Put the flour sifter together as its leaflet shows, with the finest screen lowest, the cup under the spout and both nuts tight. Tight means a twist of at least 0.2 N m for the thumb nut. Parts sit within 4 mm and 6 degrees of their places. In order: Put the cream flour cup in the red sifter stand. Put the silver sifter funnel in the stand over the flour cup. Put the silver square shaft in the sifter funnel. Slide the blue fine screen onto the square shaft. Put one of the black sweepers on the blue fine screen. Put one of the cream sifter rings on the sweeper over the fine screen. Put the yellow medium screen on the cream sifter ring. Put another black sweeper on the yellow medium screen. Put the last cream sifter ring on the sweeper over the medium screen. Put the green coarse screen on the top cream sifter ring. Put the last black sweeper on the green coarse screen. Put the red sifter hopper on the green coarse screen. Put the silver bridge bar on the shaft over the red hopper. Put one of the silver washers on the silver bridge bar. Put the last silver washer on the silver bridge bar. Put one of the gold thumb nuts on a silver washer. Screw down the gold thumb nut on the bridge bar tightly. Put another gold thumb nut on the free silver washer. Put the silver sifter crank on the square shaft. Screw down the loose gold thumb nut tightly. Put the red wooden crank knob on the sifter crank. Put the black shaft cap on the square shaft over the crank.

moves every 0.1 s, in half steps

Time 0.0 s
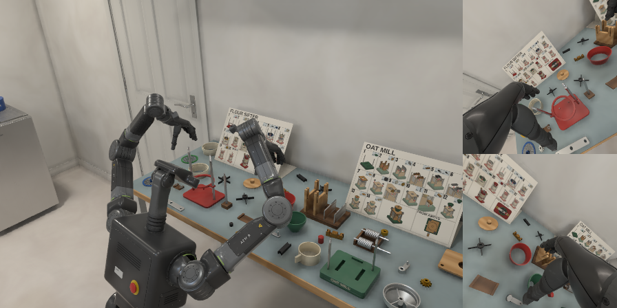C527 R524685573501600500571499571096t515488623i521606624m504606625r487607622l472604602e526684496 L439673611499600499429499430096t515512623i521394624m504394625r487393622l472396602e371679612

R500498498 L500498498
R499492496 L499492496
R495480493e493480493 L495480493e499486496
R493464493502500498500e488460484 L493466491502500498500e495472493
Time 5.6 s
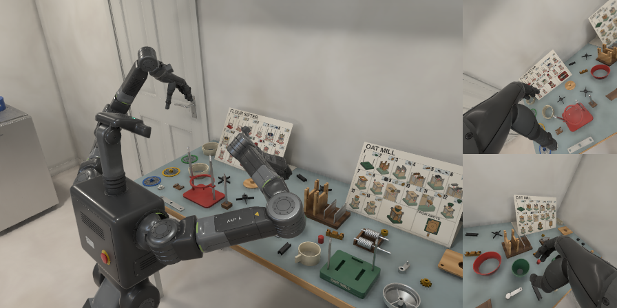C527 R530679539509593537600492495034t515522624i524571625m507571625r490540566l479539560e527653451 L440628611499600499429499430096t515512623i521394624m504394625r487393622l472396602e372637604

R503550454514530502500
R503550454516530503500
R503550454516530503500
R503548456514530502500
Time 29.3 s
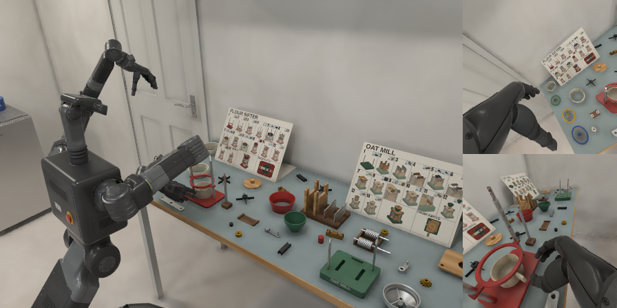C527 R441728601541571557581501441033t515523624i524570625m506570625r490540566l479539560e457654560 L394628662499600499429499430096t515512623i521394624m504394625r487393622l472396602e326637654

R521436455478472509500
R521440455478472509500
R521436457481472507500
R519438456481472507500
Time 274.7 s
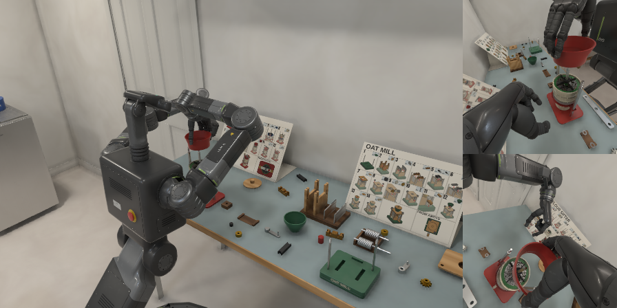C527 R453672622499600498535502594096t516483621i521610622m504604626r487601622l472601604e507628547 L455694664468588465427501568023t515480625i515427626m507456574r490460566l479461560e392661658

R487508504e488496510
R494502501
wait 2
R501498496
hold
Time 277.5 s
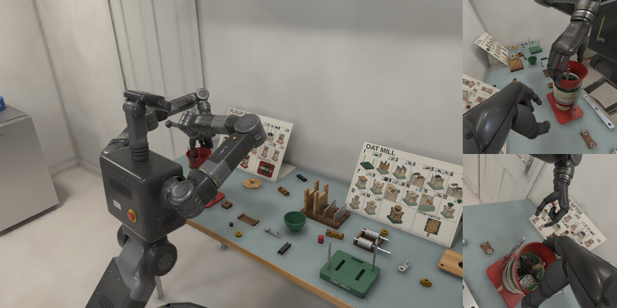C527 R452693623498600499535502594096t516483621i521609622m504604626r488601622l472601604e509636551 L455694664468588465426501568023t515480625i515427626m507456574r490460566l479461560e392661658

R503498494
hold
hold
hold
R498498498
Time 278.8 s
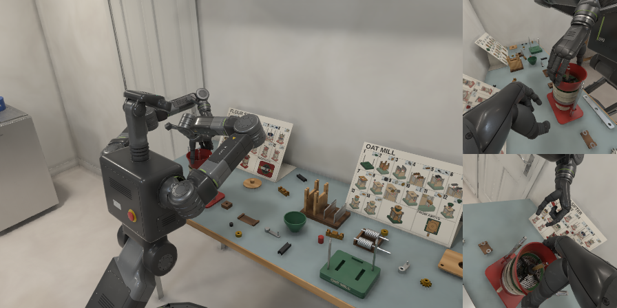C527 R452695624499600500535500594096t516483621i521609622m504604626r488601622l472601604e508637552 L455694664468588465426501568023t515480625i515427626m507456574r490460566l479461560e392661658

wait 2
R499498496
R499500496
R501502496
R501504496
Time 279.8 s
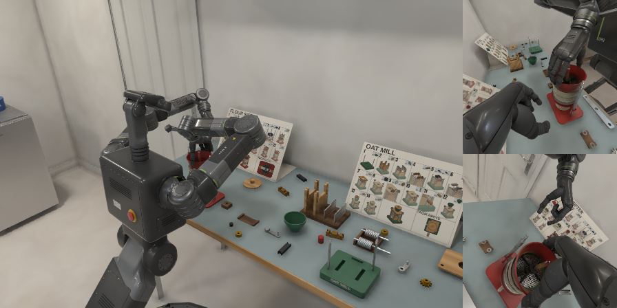C527 R452698623499600500534500594096t516483621i521609622m504604626r488601622l472601604e509638553 L455694664468588465426501568023t515480625i515427626m507456574r490460566l479461560e392661658

R500502498
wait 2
R500500498500500500500t498505502i500495502m501496501r500498500
Rt500499500i500499500m500499500r500500501
Rt500500499i500501499m500501500r500501500l500501500
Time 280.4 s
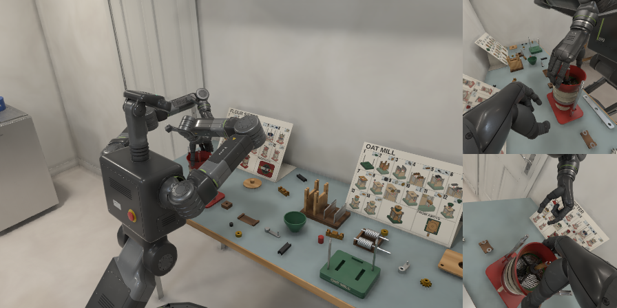C527 R452698623499600500535501594096t516481620i521609622m504604626r488601622l472601604e509638553 L455694664468588465426501568023t515480625i515427626m507456574r490460566l479461560e392661658

Rt500500499i500502498m500502499r500502500l500502499
R499498496t500499499i500503499m500503499r500503500l500502499
Rt501498499i500503499m500503499r500503500l500503498
Rt500494496i500508494m500513492r500512495l500508494
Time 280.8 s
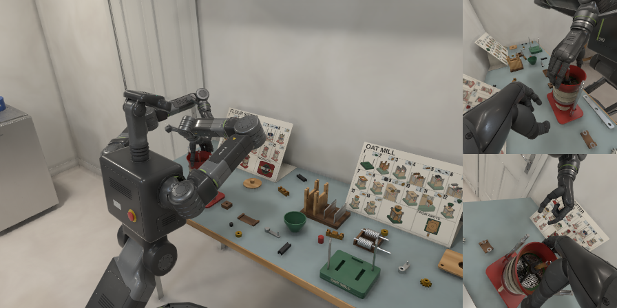C527 R452698623499600500535501594096t516480619i521613620m504607625r488605622l472603603e509638553 L455694664468588465426501568023t515480625i515427626m507456574r490460566l479461560e392661658

Rt499491494i500509493m500515490r500514492l500513490
Rt499493496l499513490
Rt499497497r500509494
Ri500501500r500506496
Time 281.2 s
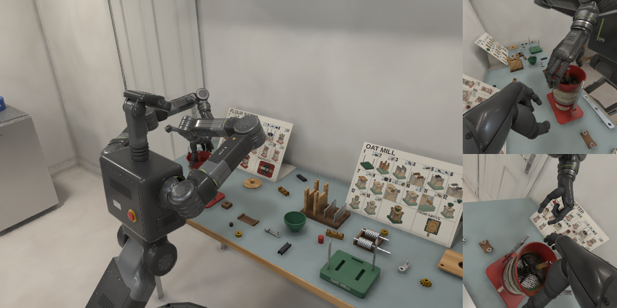C527 R452698623499600500534500594096t515471614i521621614m504622615r487619614l473613596e509638553 L455694664468588465427501568023t515480625i515427626m507456574r490460566l479461560e392661658

Rl499504497
hold
Rl499504496
Rl499503497
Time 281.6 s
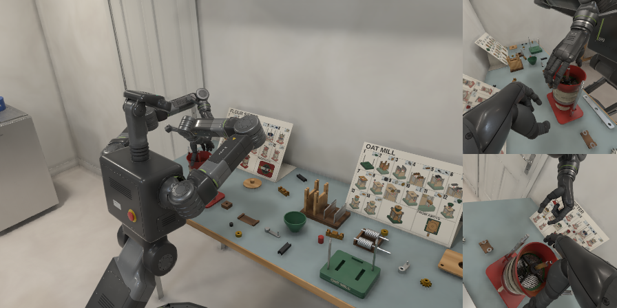C527 R452698623499600500534500594096t513473614i521622614m504622615r487623612l472617593e509638553 L455694664468588465426501568023t515480625i515427626m507456574r490460566l479461560e392661658

hold
Rl500501499
R501496496 L498498498
R501488496 L494498499502496500500
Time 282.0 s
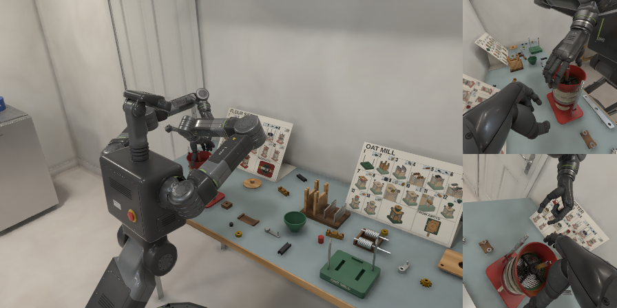C527 R452698623499600500534500594096t513473614i521622614m504622615r487623611l471619591e509638553 L455694664468588465426500568023t515480625i515427626m507456574r490460566l479461560e392661658

R501476496 L486498502502490498500
R500462498 L474500508505484497500
R498448498 L466500513507478497500
R501436496 L457500515511472498500
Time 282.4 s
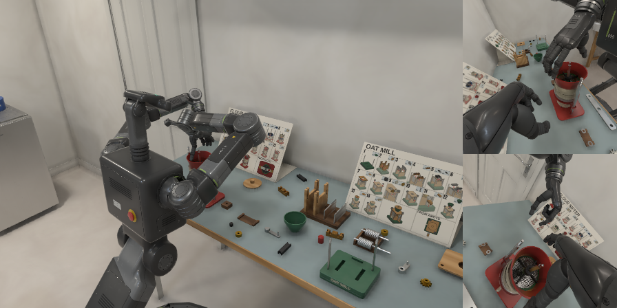C527 R452689623499600500534500594096t513473614i521622614m504622615r487623611l471619591e508635551 L450695666474590465418499558023t515480625i515427626m507456574r490460566l479461560e382661659

R505432495 L453502515511468496500
R522446489 L451502515511466496500
R543466485 L451502515511466496500
R560480481 L453502517511468496500e415500489
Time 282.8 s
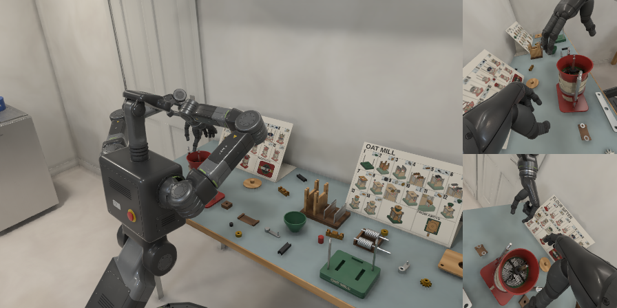C527 R458680622499600500534500594096t513473614i521622614m504622615r487623611l471619591e510631546 L440696670485593467407498536023t515480625i515427626m507456574r490460566l479461560e363662659

R568488478 L451502517509468497500
R571492477 L451502517509468497500
R570492479e534506453 L451502515511468496500
R570492479 L451502515511466496500
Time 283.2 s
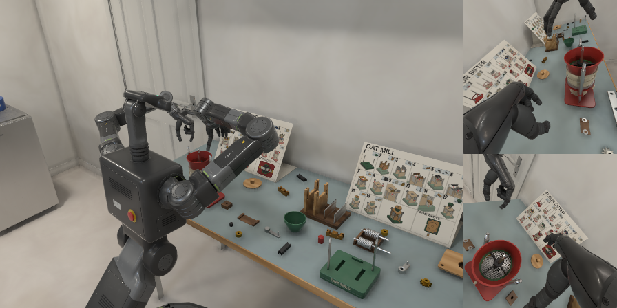C527 R473678618499600500534500594096t513473614i521622614m504622615r487623611l471619591e518634537 L430697674495596471401498513023t515480625i515427626m507456574r490460566l479461560e346663654

R570494481 L453502513511466498500
R571504485 L460508508510468500500
R572510493 L467510503512468502500
R569514497 L472512500512468504500
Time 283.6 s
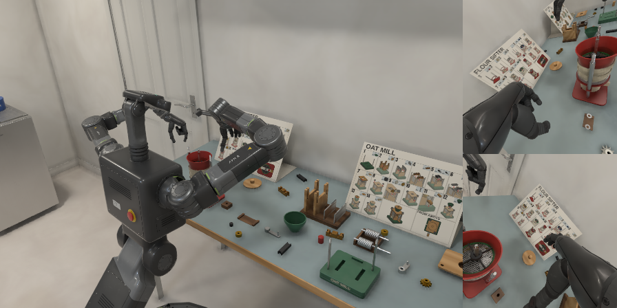C527 R488680616499600500534501594096t513473614i521622614m504622615r487623611l471619591e525638528 L422700676501598478401498489023t515480625i515427626m507456574r490460566l479461560e334665648

R563514498 L472510500510468504500
R555512497 L472510500510468504500
R541510496 L472510500512468504500
R531506497 L472512498511466506500
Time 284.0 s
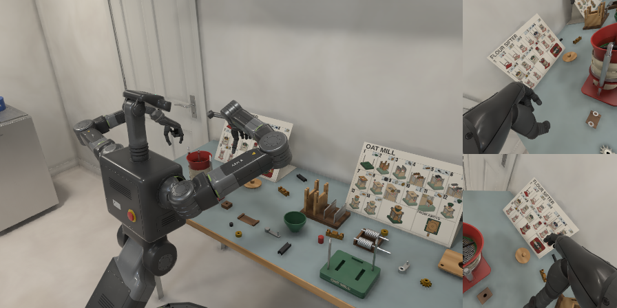C527 R498682616499600500534501594096t513473614i521622614m504622615r487623611l471619591e528642524 L417703676502599486406497466023t515480625i515427626m507456574r490460566l479461560e325667643

R519502497 L472512498509466506500
L472512498510468504500
R503498496 L472510498512468504500
L474510498512468504500
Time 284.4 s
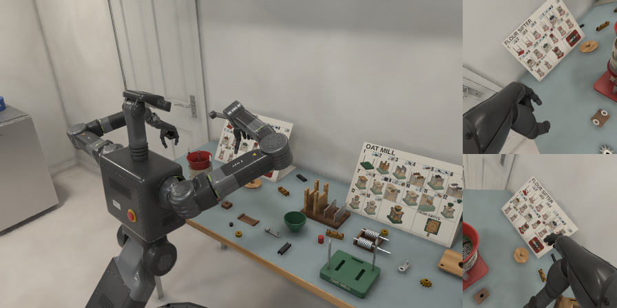C527 R500683616499600500535500594096t513473614i521622614m504622615r487623611l471619591e529643523 L411705677501600494417498444023t515480625i515427626m507456574r490460566l479461560e319669638

L476510500509470506500
L480510499507476505500
L484506499506480503500
L488504498504486501500
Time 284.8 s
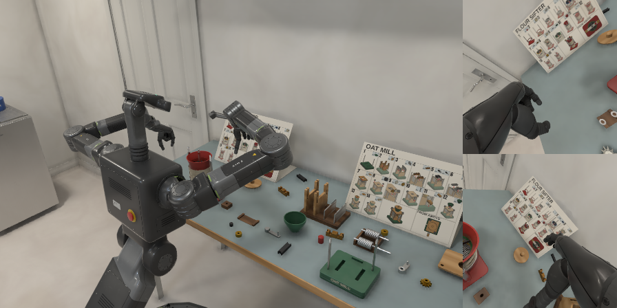C527 R500683616499600500535500594096t513473614i521622614m504622615r487623611l471619591e529643523 L407707677500600498428499431023t515480625i515427626m507456574r490460566l479461560e316670635

L492502499504490503500
hold
hold
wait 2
L501498496
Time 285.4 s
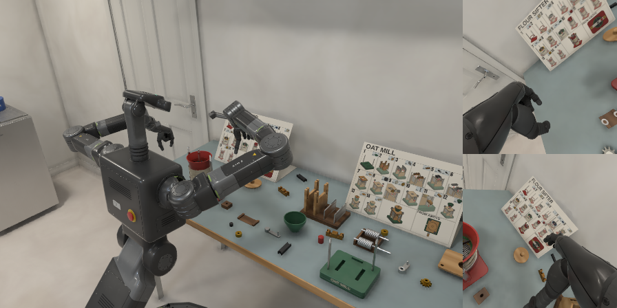C527 R500683616499600500535500594096t513473614i521622614m504622615r487623611l471619591e529643523 L406708677499600500430499428023t515480625i515427626m507456574r490460566l479461560e316670635

L501498494
hold
hold
hold
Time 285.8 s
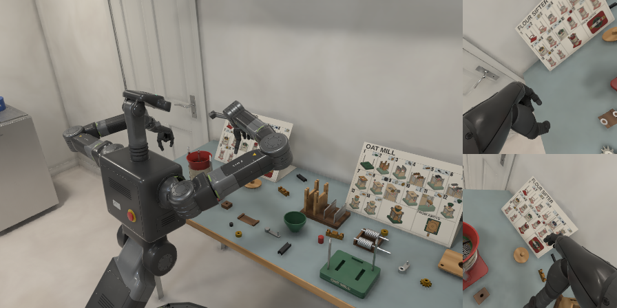C527 R500683616499600500535500594096t513473614i521622614m504622615r487623611l471619591e529643523 L406708677499600500430499428023t515480625i515427626m507456574r490460566l479461560e316670634

B497498500
B488493500
B475485500
B464477500
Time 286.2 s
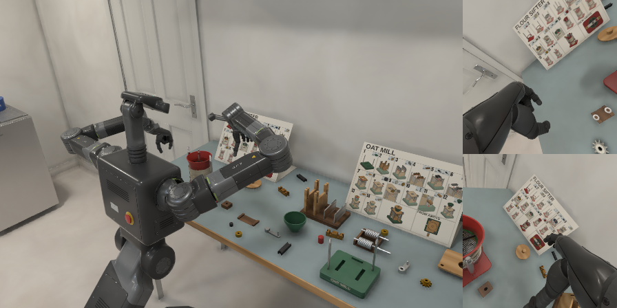C527 R498683609499600499534501594096t513473614i521622614m504622615r487623611l471619591e527643516 L404709670498600499430498429023t515480625i515427626m507456574r490460566l479461560e314670628

B456472500
B452470500
B451470499
R501502506 B456472499
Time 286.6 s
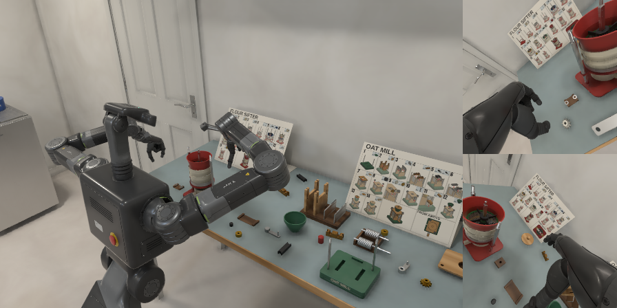C527 R493682583499600500535500594096t513473614i521622614m504622615r487623611l471619591e522643493 L399708644499600500430499429023t515480625i515427626m507456574r490460566l479461560e309670605

B462476500
B473483500
B485491500
hold
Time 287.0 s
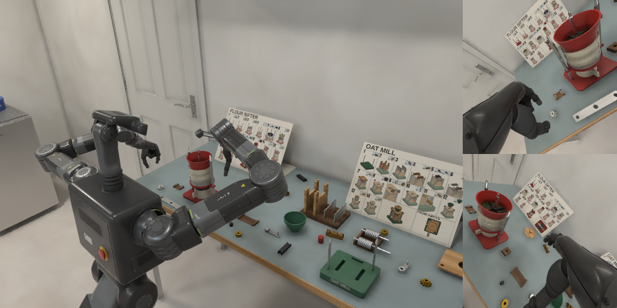C527 R490682571499600501535500594096t513473614i521622614m504622615r487623611l471619591e519643479 L396707632499600500430499429023t515480625i515427626m507456574r490460566l479461560e306670591

hold
hold
hold
hold
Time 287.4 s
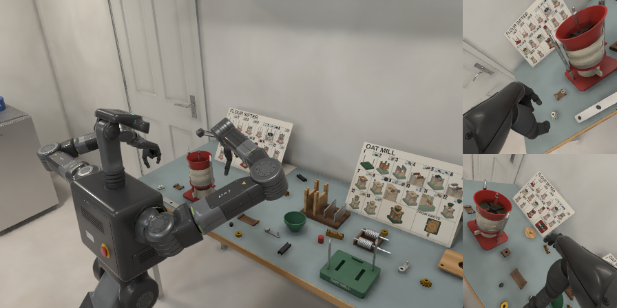C527 R490683574499600500535501594096t513473614i521622614m504622615r487623611l471619591e519643480 L396708634498600499430499429023t515480625i515427626m507456574r490460566l479461560e306670591

hold
hold
hold
hold
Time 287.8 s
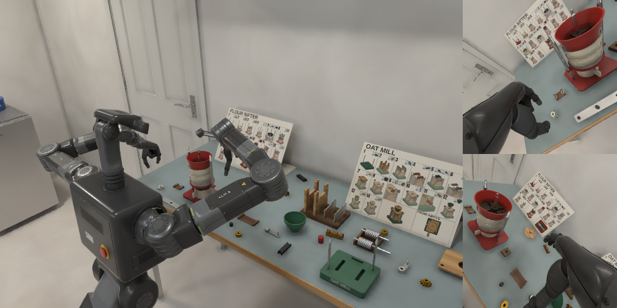C527 R490683573499600500535500594096t513473614i521622614m504622615r487623611l471619591e519643479 L396708634499600500430499429023t515480625i515427626m507456574r490460566l479461560e306670591

hold
hold
Lt500503501i500495501m499500505
Lt500513501i501485501m499496521
Lt500524500i503478500m498474543
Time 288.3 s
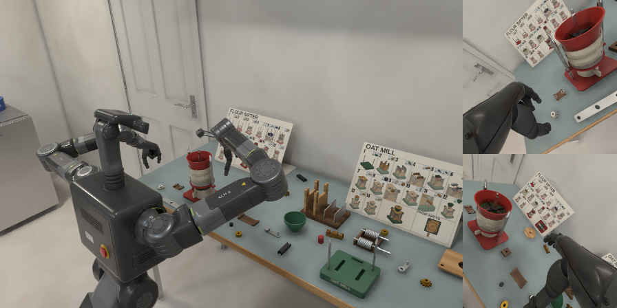C527 R490683573499600500535500594096t513473614i521622614m504622615r487623611l471619591e519643479 L396708634499600500430499429036t515487626i516417627m506456587r490460566l479461560e306670591

Lt500528498i507474498m498449545
Lt500521497m500447529
Li506490498m502461509
Lm502481500
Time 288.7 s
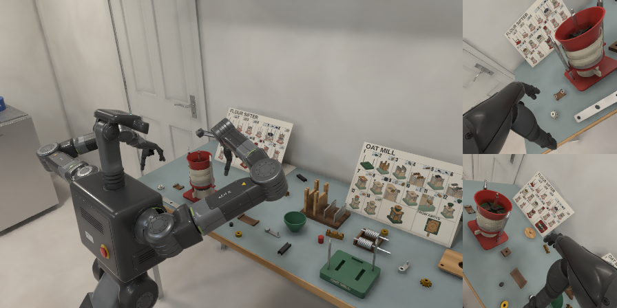C527 R490683573499600500535500594096t513473614i521622614m504622615r487623611l471619591e519643479 L396708634499600500430499429096t515512623i523394624m505399626r490460566l479461560e306670591

hold
hold
hold
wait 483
L505502493t500490502i500505501m500505500
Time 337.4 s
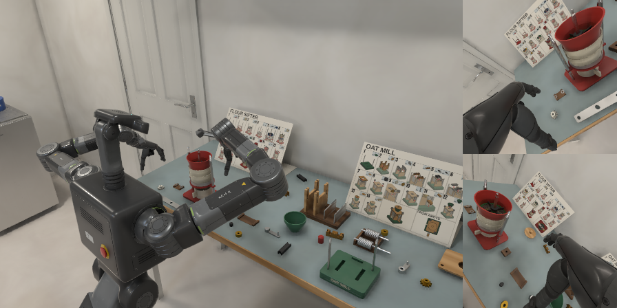C527 R490683573499600500535500594096t513473614i521622614m504622615r487623611l471619591e519643479 L396708634499600500430499429096t515512623i524395624m506394625r490460566l479461560e306670591

L510510485t500485502i500510501m500510500
L518518477t500484501i500512500m500512500
L523524471t500489500m500512500
L528530464t500490499i500508499m500512500
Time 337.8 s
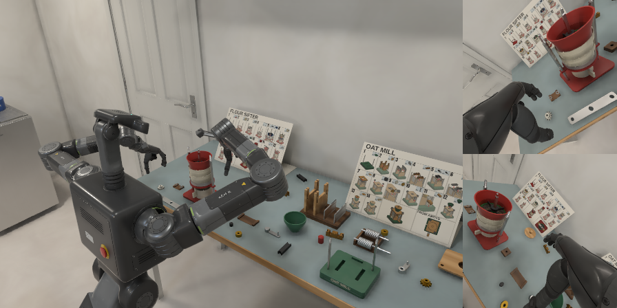C527 R490683573499600500535500594096t513473614i521622614m504622615r487623611l471619591e519643479 L400713629498600500430499428071t515495624i524408625m506408625r490460566l479461560e307670592

L531536458t500488500i500511500m500512500
L531538458t500492500i500513500m500512500
L533538459t500495500i500512500m500511500
L535536457t500497500i500505500m500505500
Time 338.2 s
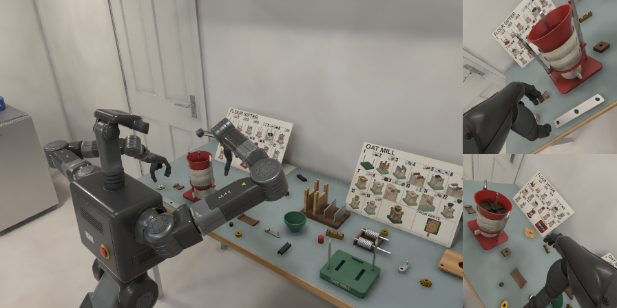C527 R490683573499600500535500594096t513473614i521622614m504622615r487623611l471619591e519643479 L407721621498600500430499429048t515485624i524422625m506423625r490460566l479461560e311670596

L533536457i500504500m500503500
L528540462t500497500
L525546468i500502500m500503500l500500499
L522550475t500499500m500501500l501500500
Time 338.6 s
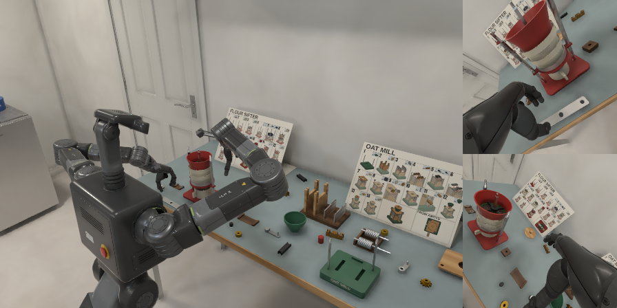C527 R490683573499600500535500594096t513473614i521622614m504622615r487623611l471619591e519643479 L413730614498600500430499429042t515482624i524425625m506425625r490460566l479461559e317670601

L517552480t500497500i500501500m500502500
L512546486t500499500i500499500m500499500
L508534487
L506522491t500501500i500499500
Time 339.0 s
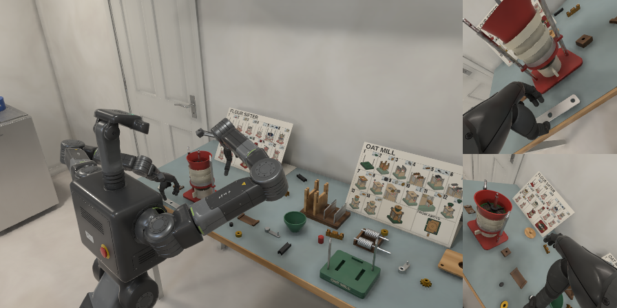C527 R490683573499600500535500594096t513473614i521622614m504622615r487623611l471619591e519643479 L416740611498600500430499429041t515481624i524424625m506425625r490460566l479461560e322672604

L505514495
hold
L500500498
hold
hold
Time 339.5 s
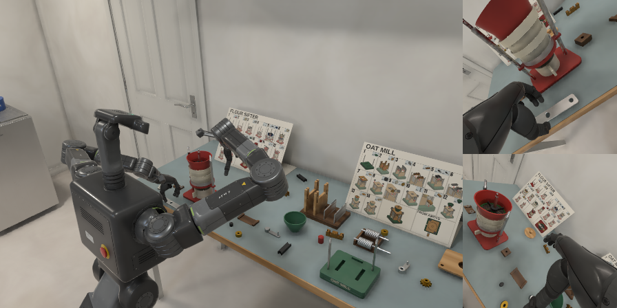C527 R490683573499600500535500594096t513473614i521622614m504622615r487623611l471619591e519643479 L416741611499600500430499429042t515482624i524424625m506424625r490460566l479461560e323673605

hold
L501500496t500499500m500501500
L501502496t500494499i500502500m500503499r500500499l500500499
L501506496t500498500m500502500r499500500l499500500
L500510498t500498500i500501500
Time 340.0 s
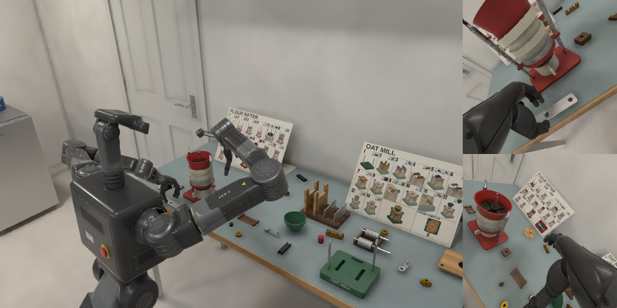C527 R490683573499600500535500594096t513473614i521622614m504622615r487623611l471619591e519643479 L416742611499600500430499429037t515479624i524426625m506427625r490460566l479461559e323673605

L500514498500500498500t501495500i500503500m500503500r500500499l500500499
L501514496t500499500i500501500m501500500r500500501l501500500e504498503
L501514496t500501500
L501512496500500500500m500499500r500500501l500500501
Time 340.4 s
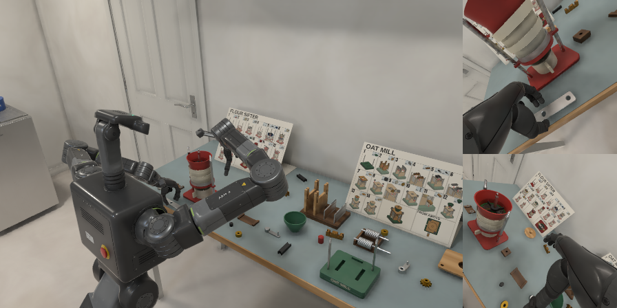C527 R490683573499600500535500594096t513473614i521622614m504622615r487623611l471619591e519643479 L416746611499600500430499429036t515478624i524427625m507427625r490460566l479461559e324673605

L500512498
L500508498
L498506498
hold
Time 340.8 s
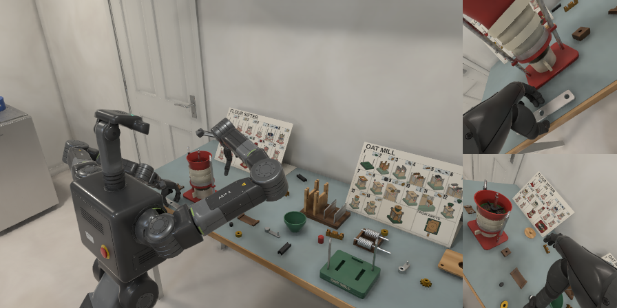C527 R490683573499600500535500594096t513473614i521622614m504622615r487623611l471619591e519643479 L416748611499600499430499429037t515479624i524427625m506427625r490460566l479461560e324674606

L498502498
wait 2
Lt500496500i500504500m500504500
hold
Li500504500m500504500
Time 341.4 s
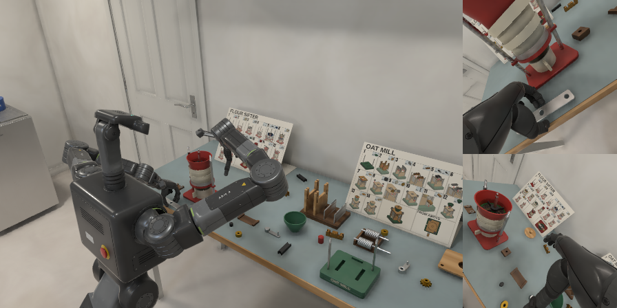C527 R490683573499600500535500594096t513473614i521622614m504622615r487623611l471619591e519643479 L416748611499600499430499429032t515478624i524430625m506430625r490460566l479461560e324674605

L500502498t500496500i500504500m500504500
Lt500496500i500504500m500504500
Li500504500m500504500
Lt500495500i500505500m500505500
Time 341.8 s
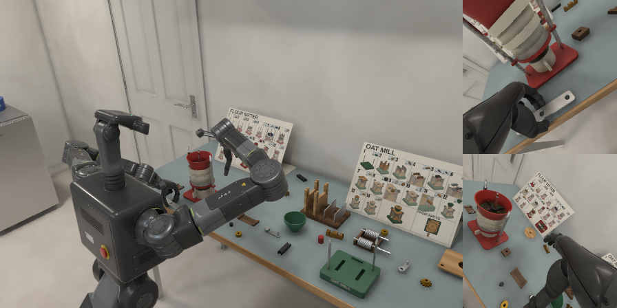C527 R490683573499600500535500594096t513473614i521622614m504622615r487623611l471619591e519643479 L416748610499600499430499429027t514477625i524434625m506434625r490460566l479461560e324674605

Lt501494500i500505500m500505500
Li500505500m500505500
Lt501493500i500505500m500505500
Lt501494499i499501500m500501500
Lt501488497i499503498m500503498r500500498l500500498
L500502500t502482495i499505498m500505497r500500497l501500497
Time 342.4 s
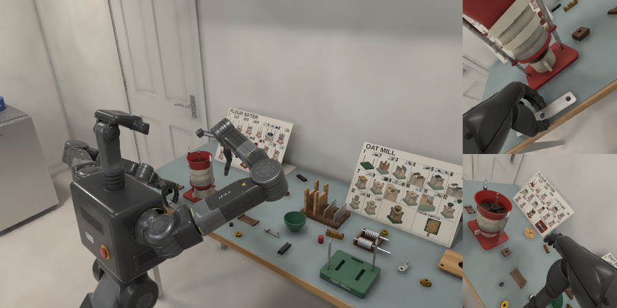C527 R490683573499600500535500594096t513473614i521622614m504622615r487623611l471619591e519643479 L416747610499600499430499429022t514476625i524438626m506438626r490460566l479461560e324674606

L500500500t502482495i499506498m500506497
L500498500i499508498m500507497r500500497l501499497
Lr500500497
Ll500500498
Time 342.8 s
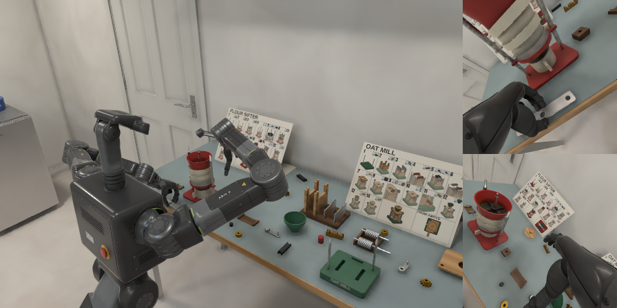C527 R490683573499600500535500594096t513473614i521622614m504622615r487623611l471619591e519643479 L416747611499600499430499429020t515474624i524438625m507438625r490460562l479460556e324674605

L500498498r500500497l500500498
L500496498
L500494498t501486497i499507498r500499497l500499498
L500492500t500492499i499504499m499504499l500499498
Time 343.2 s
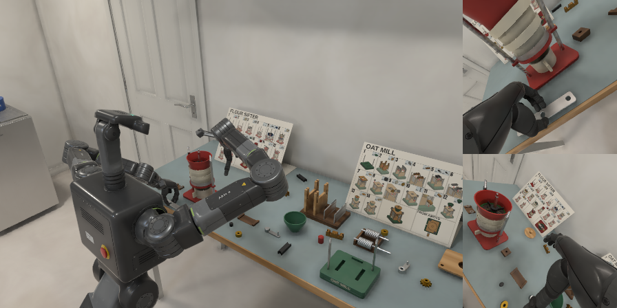C527 R490683573499600500535500594096t513473614i521622614m504622615r487623611l471619591e519643479 L416747611499600499430499429014t515470624i524441625m506440624r490460559l479460554e324674605

L498490498
L498486498t500496499r500499500l500500501
L500482498t501496499i500501500m500503499
L500480498t501496499i500502500m500503500r500499501
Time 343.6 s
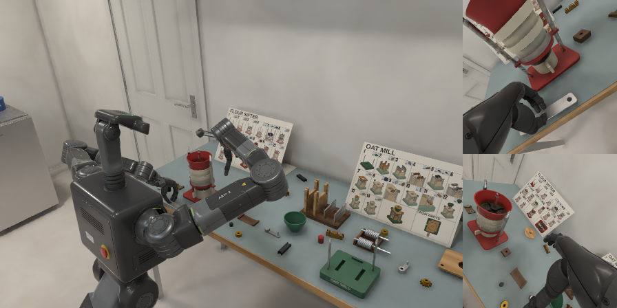C527 R490683573499600500535500594096t513473614i521622614m504622615r487623611l471619591e519643479 L416745611499600499430499429007t515465623i523443624m506442624r490459558l478459553e323673605

L503478496t500503502i501499501m501500501r500501508l501502506
L503478496t499501502i501502501m501502501
L500484498t499500502i500503501m500503501
L498488498t500496500i500505500m500504500
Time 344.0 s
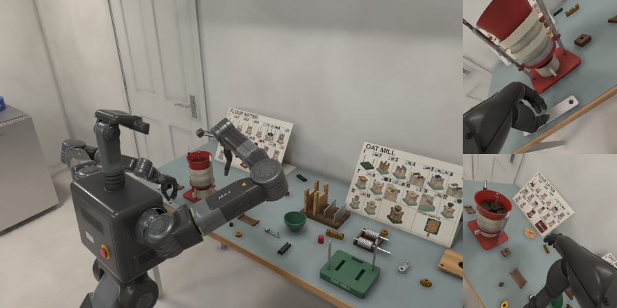C527 R490683573499600500535500594096t513473614i521622614m504622615r487623611l471619591e519643479 L416741611499600499430499429006t515465625i524444626m507445625r490460566l479461559e323673604

Lt500494500i500506500m500505500
Lt500494500
Lt500495500
Lt500496498i499503498m500502499
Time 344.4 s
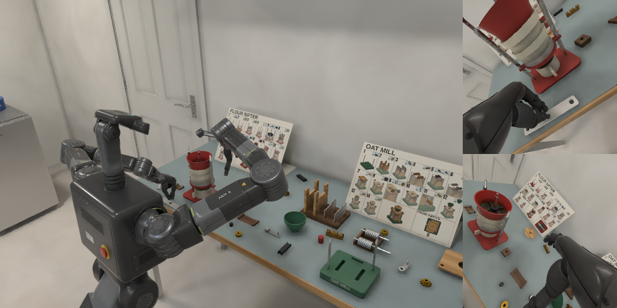C527 R490683573499600500535500594096t513473614i521622614m504622615r487623611l471619591e519643479 L416740611499600499430499429000t515460625i524449626m507449625r490460566l479461559e322672604

Lt501492497i499504498m499504498r500500498l500499499
Lt501488495i498506497m499506497r500500497l500500498
Lt502485495i498507498m499507497l500500497
Lt501488496i498503499m499507497l501500498
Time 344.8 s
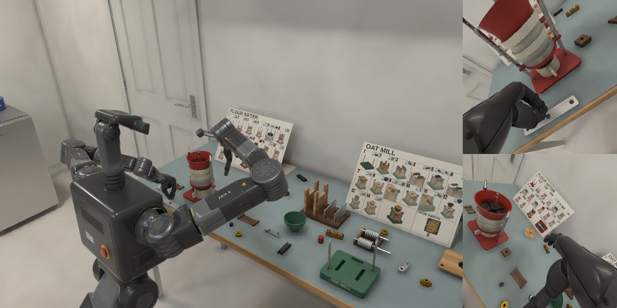C527 R490683573499600500535500594096t513473614i521622614m504622615r487623611l471619591e519643479 L416740611499600499430499429000t515457624i524450625m506450625r490460564l479461557e322672604

Lt500502501i501490503m499509490
Lt500524504i498467504m499514473r500500501
Lt497546501i496455502m500509458r500500502l500500502
Lt498542500i494459498m501501462
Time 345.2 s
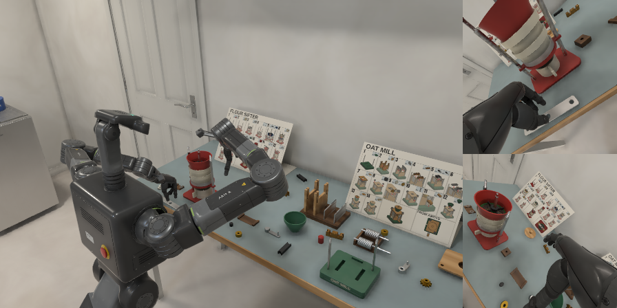C527 R490683573499600500535500594096t513473614i521622614m504622615r487623611l471619591e519643479 L416740611499600499430499429019t515477628i523422630m505464598r491460564l480461557e322672604

Lt501531497i495477496r500500502
Lt502517496i495485495m501496493l500500502
Lt501510497m500498497
Lm500498497
